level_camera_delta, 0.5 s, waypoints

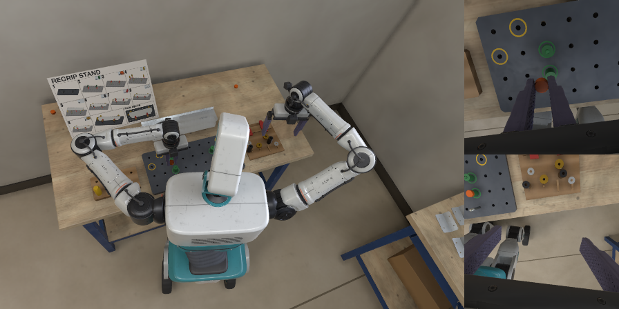R 357 1035 700, 0 100 0, 100 0 8, 128. L -86 1240 633, -1 100 0, 93 1 36, 21. Base. Camera 1328, 13 87 48, 99 -15 0

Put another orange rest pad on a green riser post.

R500500500500500500500 L518526501500500499480 B500500500
